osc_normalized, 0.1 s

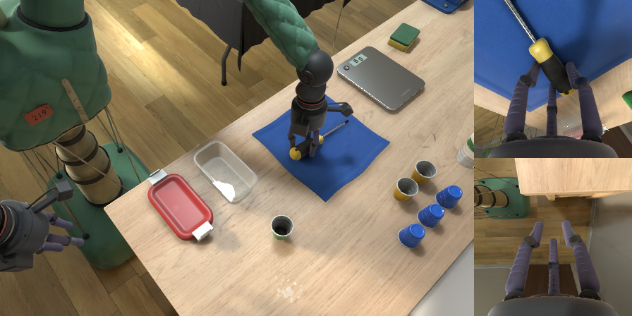R 580 -132 1032, 0 34 -94, 86 48 17, 36. L 669 439 902, 13 -3 -99, 99 -10 13, 47. Camera 962 -52 1690, -40 35 -84, 65 76 1

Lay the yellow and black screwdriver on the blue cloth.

[0.000, 0.000, 0.000, 0.000, 0.000, 0.000, 0.29, -0.001, 0.002, 0.048, 0.000, 0.000, 0.000, -0.46]
